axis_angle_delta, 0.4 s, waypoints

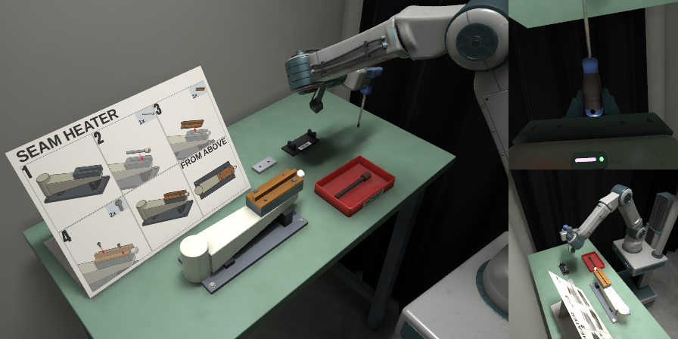R 570 -57 212, 5 -96 -27, 100 4 1, 32. Camera -62 712 730, 62 -43 -66, -57 -82 -1

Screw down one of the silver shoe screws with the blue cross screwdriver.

position: -0.1 0.4 -3.3; rotation: -0.69 -0.04 0.73 14.6; gripper: 2.6
